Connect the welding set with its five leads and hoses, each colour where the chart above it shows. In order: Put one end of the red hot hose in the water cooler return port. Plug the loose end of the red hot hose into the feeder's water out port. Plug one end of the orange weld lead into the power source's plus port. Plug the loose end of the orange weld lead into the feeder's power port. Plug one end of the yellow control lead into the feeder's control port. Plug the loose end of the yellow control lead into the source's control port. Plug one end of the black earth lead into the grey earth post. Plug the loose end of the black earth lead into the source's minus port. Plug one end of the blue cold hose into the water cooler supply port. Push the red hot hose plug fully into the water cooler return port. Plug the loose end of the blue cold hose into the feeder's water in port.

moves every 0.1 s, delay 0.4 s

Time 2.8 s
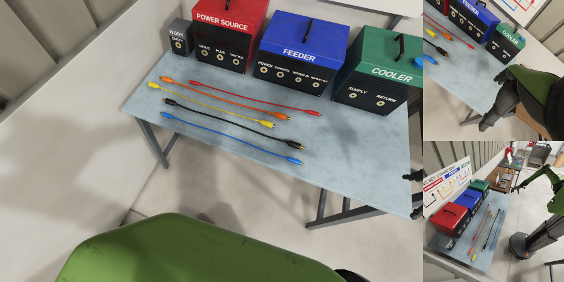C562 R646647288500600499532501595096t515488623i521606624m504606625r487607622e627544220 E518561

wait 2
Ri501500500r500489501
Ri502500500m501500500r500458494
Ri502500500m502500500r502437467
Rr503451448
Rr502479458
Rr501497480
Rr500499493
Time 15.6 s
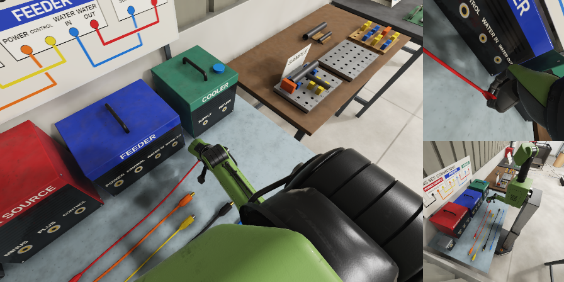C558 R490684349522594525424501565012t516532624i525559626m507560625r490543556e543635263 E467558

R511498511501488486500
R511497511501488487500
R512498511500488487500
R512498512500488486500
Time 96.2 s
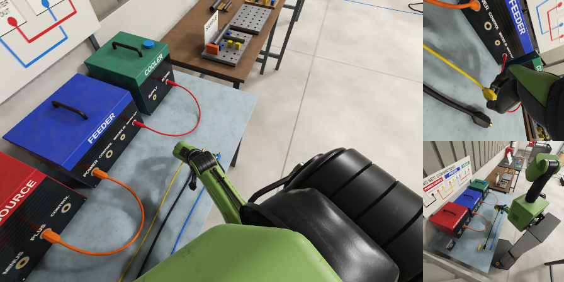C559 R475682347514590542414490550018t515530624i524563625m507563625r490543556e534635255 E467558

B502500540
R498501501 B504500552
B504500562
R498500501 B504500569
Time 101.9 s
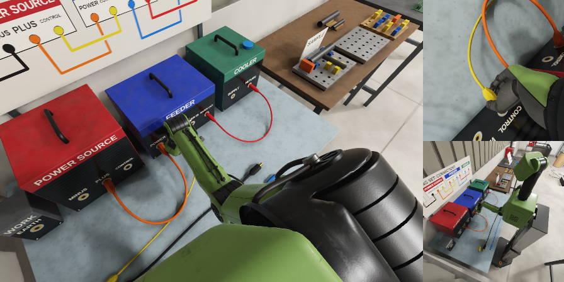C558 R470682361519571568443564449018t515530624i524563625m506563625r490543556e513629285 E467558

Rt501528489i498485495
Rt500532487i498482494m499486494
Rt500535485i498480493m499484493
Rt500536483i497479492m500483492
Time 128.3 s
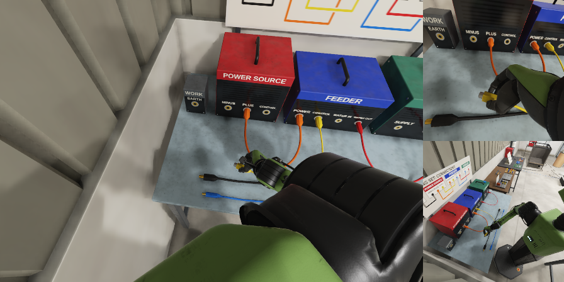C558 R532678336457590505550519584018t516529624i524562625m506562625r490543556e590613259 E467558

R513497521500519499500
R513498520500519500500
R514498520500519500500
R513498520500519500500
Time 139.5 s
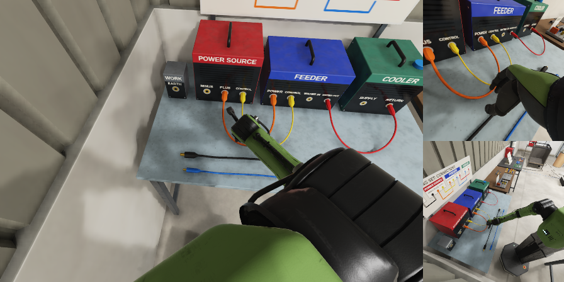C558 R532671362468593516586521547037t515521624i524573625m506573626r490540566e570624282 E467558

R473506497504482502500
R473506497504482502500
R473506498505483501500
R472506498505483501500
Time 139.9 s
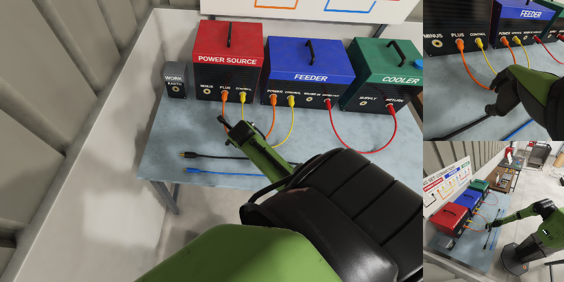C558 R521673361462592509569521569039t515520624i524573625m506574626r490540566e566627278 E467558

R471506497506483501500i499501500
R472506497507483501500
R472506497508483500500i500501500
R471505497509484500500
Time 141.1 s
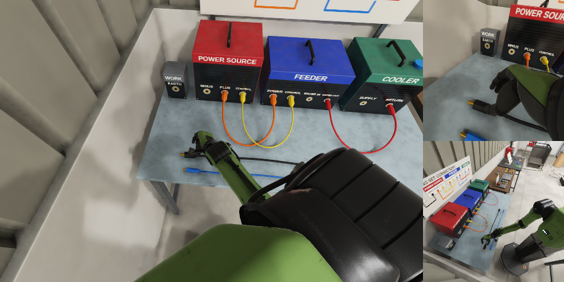C558 R482681357456590505506497600039t515520624i524574625m506574626r490540566e545634268 E467558

hold
hold
hold
hold
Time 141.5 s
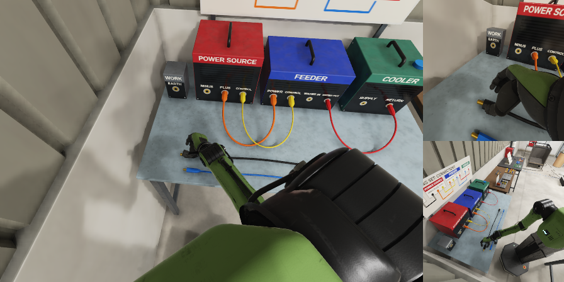C558 R477683357455589504504498600039t515520624i524574625m506574626r490540566e539635267 E467558

R501500500
hold
hold
hold
R500508500498500499500
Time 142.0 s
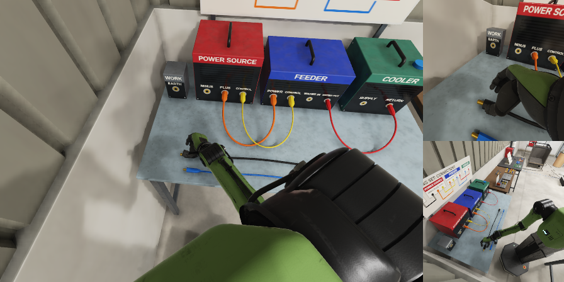C558 R477683357455589504504498600039t515520624i524574625m506574626r490540566e539635267 E467558

R500517500497501498500
R499520501497501499500
R499519501497501499500
R500515500498500499500
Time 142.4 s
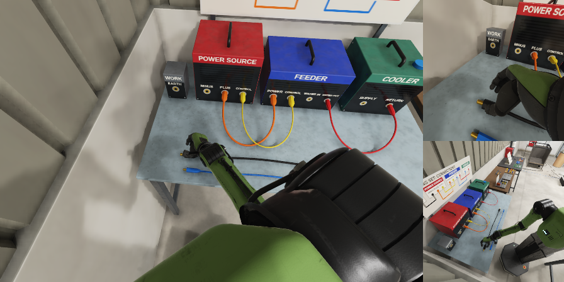C558 R477684357455589504504498600039t515520624i524574625m506574626r490540566e540635267 E467558

R500511500499500499500
R500507500
R500502500
hold
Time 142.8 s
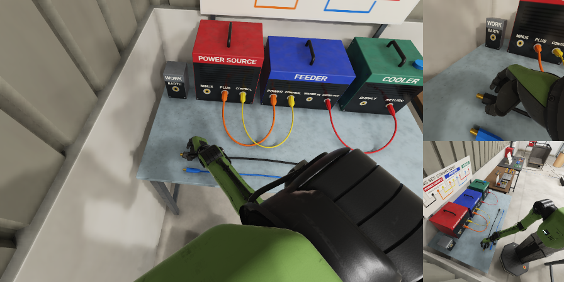C558 R477692357457590500505502600039t515520624i524574625m506574626r490540566e537635270 E467558

Rt500504500i500497500m500495500
Rt500505500i500496500
Rt500505500i500496500m500495500
Rt500504500i500496500m500495500
Rt500504500i500496500m500495500
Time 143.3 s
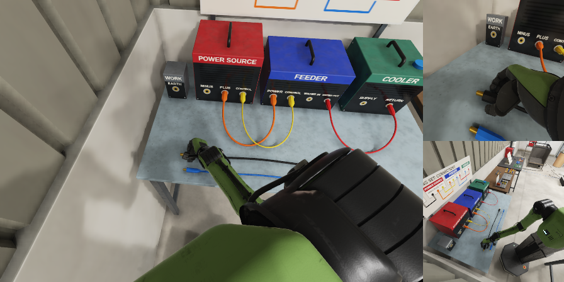C558 R477694357457590500505503600039t515520624i524574625m506574625r490540566e536635270 E467558

Rt500504500i500496500m500494500
Rt500504500i500496500m500499500
Rt500499500i500496500
Rt500501499i500501500m500498499
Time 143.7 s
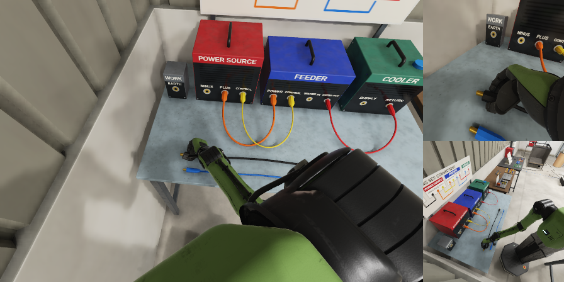C558 R477694357457590500505503600027t515526624i524569625m506567626r490540566e536635270 E467558

Rt501516496i499494499m499491497r500500499
Rt503531489i498488496m499485494r500500497
Rt505539483i497481493m499480491
Rt504537483r500500497
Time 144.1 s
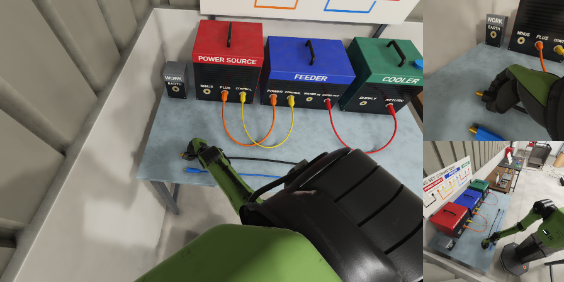C558 R477694357457590500505503600024t515526625i524565625m507566626r490540566e536635270 E467558

R500498500t504537483i497481493r500500497
R500488501501500500500
R499477504502500501500m498480490r500500497
R497471509503500502500
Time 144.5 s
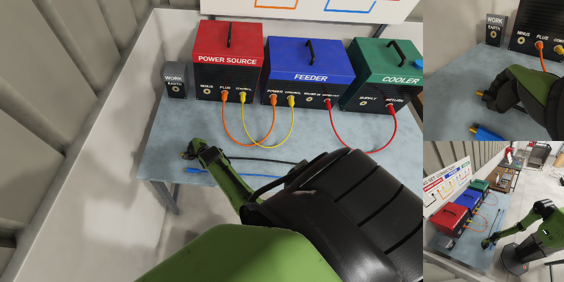C558 R477694357457590500505503600020t515530624i524565625m507564625r490540563e536635270 E467558

R496471512504500501500r500501497
R497481509
R499493504
Rr500501499
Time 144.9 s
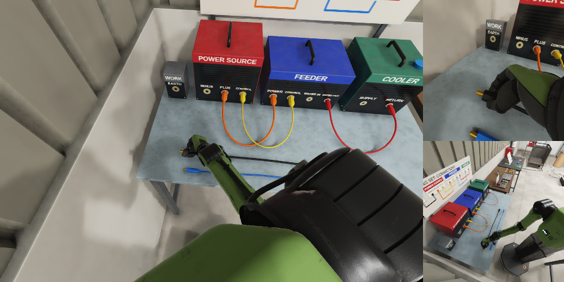C558 R477688358456590501505501600020t515530624i523565625m506564626r490540559e537635270 E467558

hold
hold
Rr500501499 B504500496
B515500485
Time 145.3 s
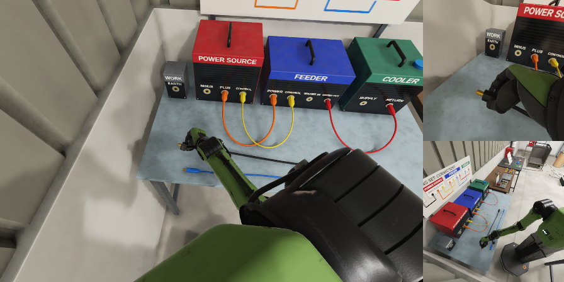C558 R476681361456590504505498600020t515530624i523565625m506564625r490541557e538635271 E467558

B530499469
R499502503 B544498456
R499503504 B554498448
B559497444
B558497442
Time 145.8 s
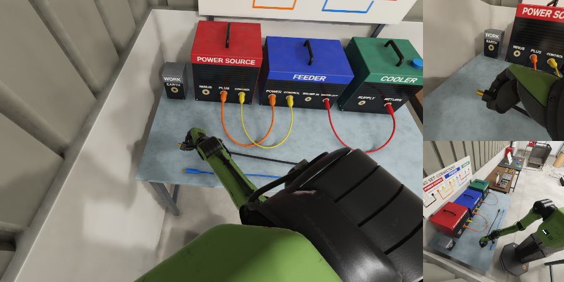C558 R476681362456590504505498600020t515530624i523565625m506564625r490542556e537635273 E467558

R502499499 B554497446
B546498455
B533499467
R500499499t503537483r500501500 B518499483
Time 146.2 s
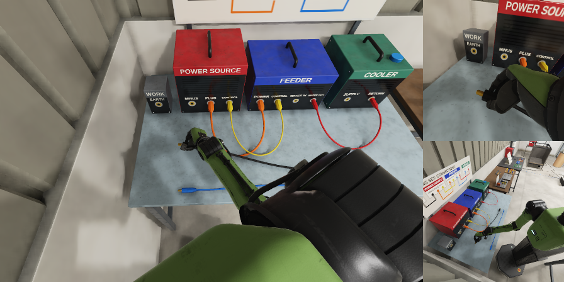C558 R476681361456590504505498600020t515530624i523565625m506564625r490543556e538635271 E467558

R500498497 B505500498
B498500514
B496500530
R499499500 B496500544
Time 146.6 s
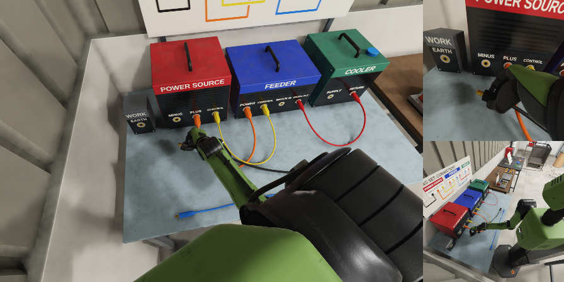C559 R477682361456590504506499600020t515530624i523565625m506564625r490543556e538635270 E467558

R497501502500500500500 B496499556
B495499565
R499499499 B494499571
B494499571
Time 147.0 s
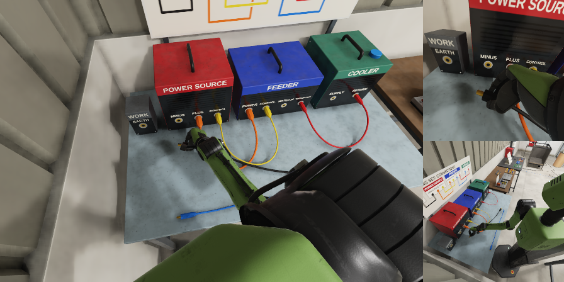C558 R476681361456590504505498600020t515530624i523565625m506564625r490544556e537635272 E467558

B494499569
B495499563
B496499554
Rt502536483m499480491 B497499542
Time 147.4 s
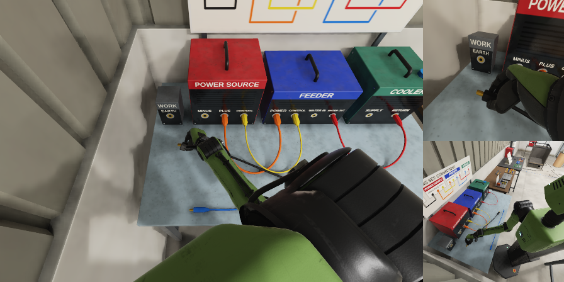C559 R476681361456589504505498600020t515530624i523565625m506564625r490544556e538635271 E467558

B497500528
B499500512
R502500500
hold
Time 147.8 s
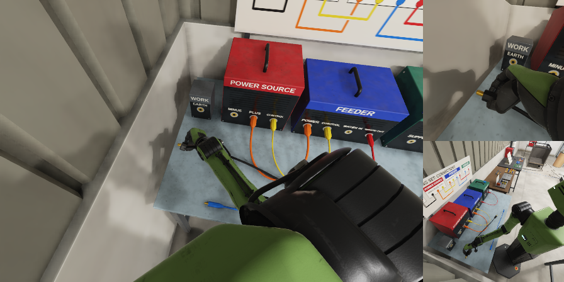C558 R476681361456589504505498600020t515530624i523565625m506564625r490544556e537635271 E467558

hold
hold
R499499499
hold
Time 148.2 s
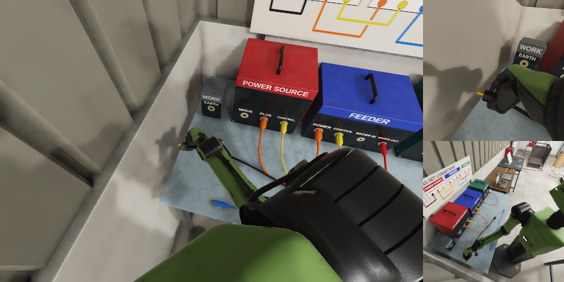C558 R476681361456590504506498600020t514530624i522565625m505564626r490544556e538635272 E467558

hold
hold
R501500501498503501500
R502499503496506503500
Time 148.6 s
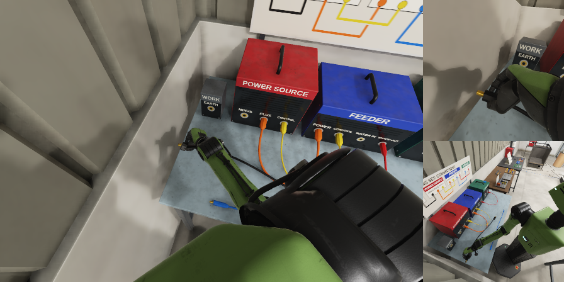C558 R476681361456590504506498600020t514530624i522565625m505564626r490544556e538635271 E467558

R504499504494509505500
R505499505492512506500
R506499506491514507500
R506498506492514507500
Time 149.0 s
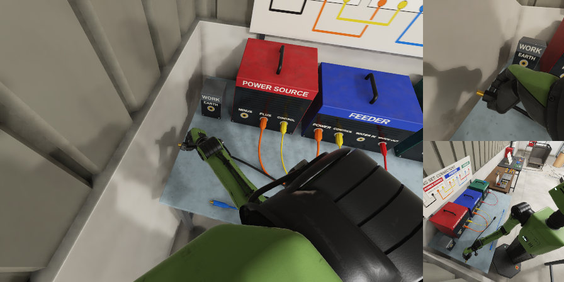C558 R476681361455589504507499600020t514530624i522565625m505564626r490544556e538635272 E467558

R506499506492514507500
R506498506492515506500
R505498507492515506500
R505498506492515506500
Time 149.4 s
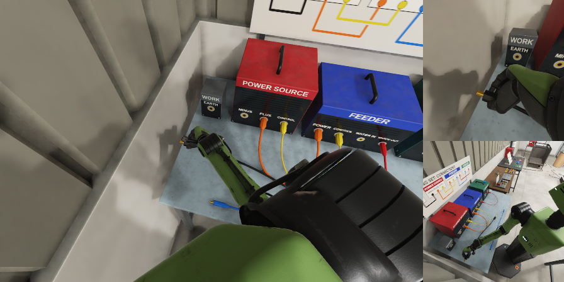C558 R478681363448585502523511597020t513530624i522565625m505564626r490544556e538634274 E467558

R505499505493515506500
R505499505493515506500
R505499505493515506500
R505498506493516506500
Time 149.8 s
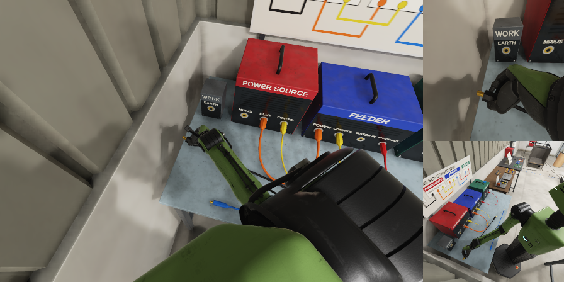C558 R480680366440580505541526587020t513530624i522565625m505564626r490544556e538634277 E467558

R506498506493516505500
R505498505493516505500
R505498505494516505500
R505498505494516505500
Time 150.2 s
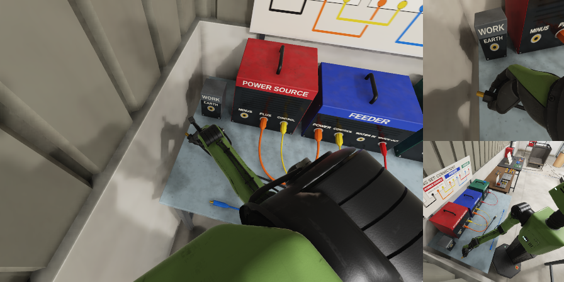C558 R482680369434575510556539573020t512530624i522564625m505565626r490544556e538633280 E467558

R505498505494516505500t506536484i499482493m500478489
R504498505494516505500
R504499505494516505500
R504499505494517504500
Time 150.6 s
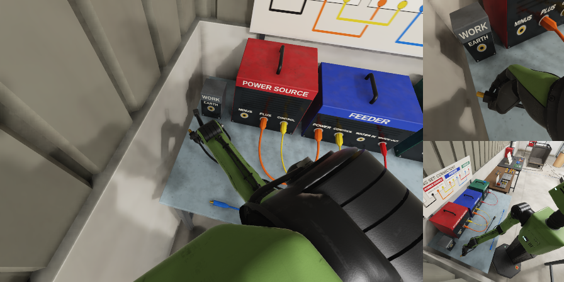C558 R485679371432571519568551553020t511530624i522564625m505565626r490544556e537633282 E467558

R504498505495517504500t507536484i497486495
R504497505495517504500
R504498505495517504500
R504498506496517504500
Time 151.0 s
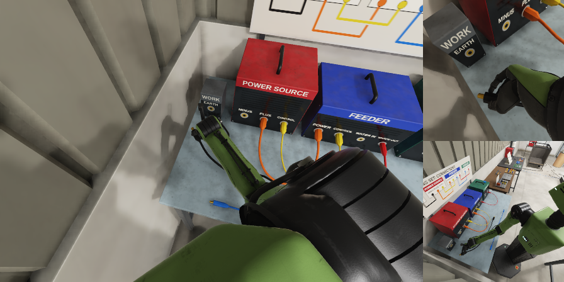C558 R487679373433568530574560531018t511530624i524561624m500564626r490544556e535632285 E467558

R506499508496517503500
R508501512496517502500i498485494m505478488
R511504520498514501500
R514507526500510499500
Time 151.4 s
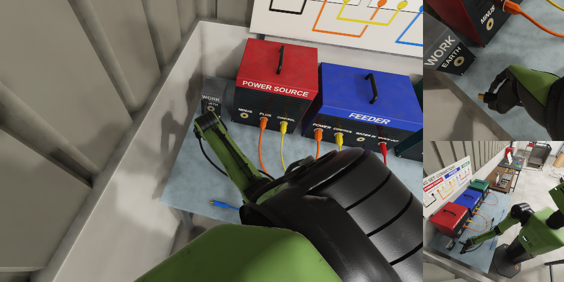C558 R489678375437566541574566507018t511530624i523562624m500564626r490544556e533631288 E467558

R514506524501505498500
R511504518501503499500m507477488
R506502509501501499500
hold
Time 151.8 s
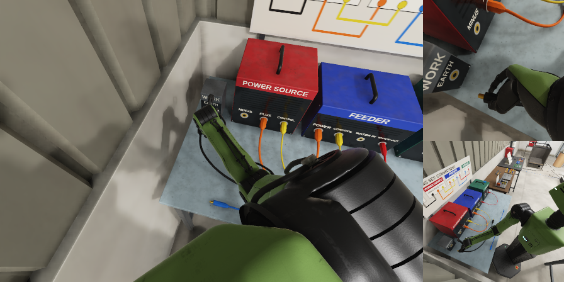C558 R493679381446566552571569487017t511530624i523561624m498564625r490544556e532629294 E467558

hold
hold
R501500502503503502500
R502500505506505505500i497484494m506476487
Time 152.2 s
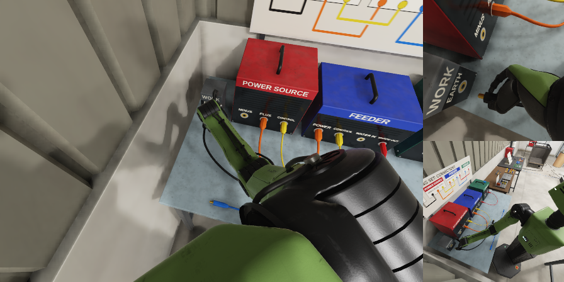C558 R497681389449566556571568484017t512530624i524561624m498563625r490544556e531626300 E467558

R503500507508507507500
R503501508509509509500m504477488
R503501509510509511500i498487495m498479490
R504501510510508511500m500478489
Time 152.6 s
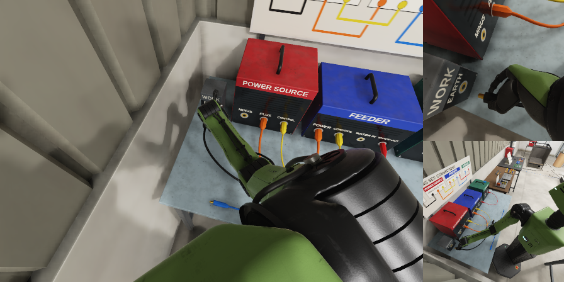C558 R498681389449564557571569485017t512530624i524561624m498563625r490544556e532626300 E467558

R504500511508507508500m503476487
R504499512505505505500t509536484m499477488
R503499512
R502500511t512536484m497478488
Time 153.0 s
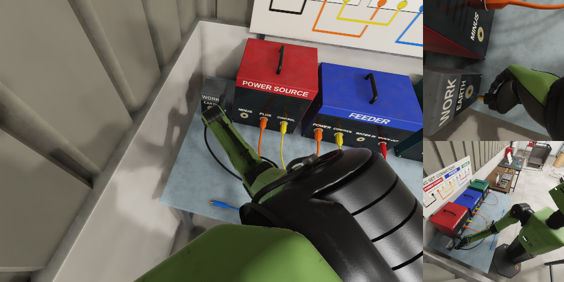C558 R499681393450549571559579487017t510530624i523559624m501564626r490544556e535627297 E467558

R502500508500500499500m501476487
R502498508500500499500
R501498509t513536483m494478489
Rt512539482i497487495m493477490
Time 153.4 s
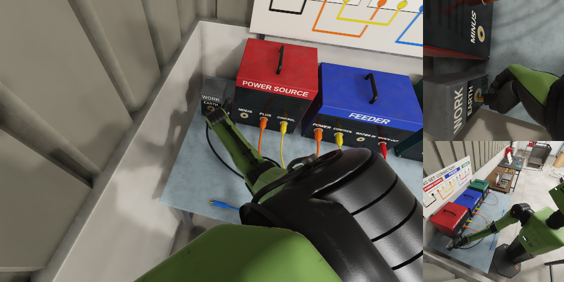C558 R501681398451539578551585490016t509531624i523558624m504565626r490544556e535627299 E467558

hold
hold
hold
R497498500501500501500i499486494m497474487
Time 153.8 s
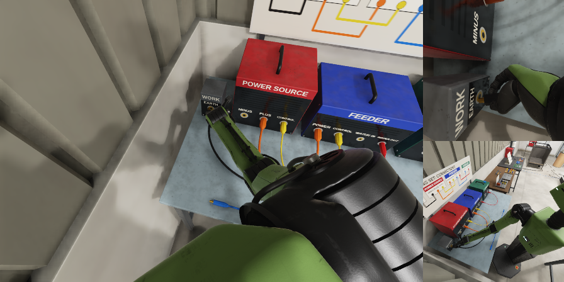C558 R501682400452540578553584489016t507531623i523558623m511565626r490544556e535626301 E467558

R495498494502500502500
R494501485501500503500
R494501478501500504500
R494499478501500504500
